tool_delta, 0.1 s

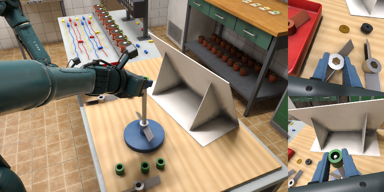R 3 392 550, 54 50 67, 78 0 -63, 25. L -215 625 823, 78 57 26, 31 0 -95, 29. Camera 656, 0 63 77, 100 0 0

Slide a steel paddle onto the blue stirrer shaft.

R495499502500500500475 L500500500500500500471
